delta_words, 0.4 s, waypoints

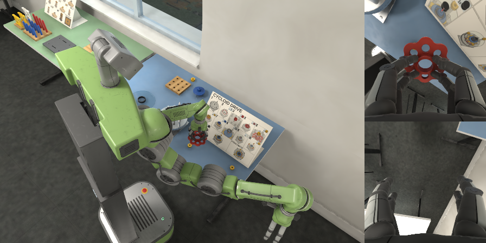R 420 1116 378, 0 100 0, 43 0 90, 126, tips 18 -74 147, 18 74 147, -18 74 147, -18 -74 147. L 141 1325 952, 1 100 0, 100 -1 1, 27, tips 19 21 146, 18 -22 145, -18 -20 146, -18 20 145. Base. Camera 1462, 3 78 63, 100 -4 0

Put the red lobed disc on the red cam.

R right 0 tipaway 0 L left 83 up 52 away 112 ccw 17 tipleft 1 close 15t499485494i500523491m500521492r500478491 B500500500
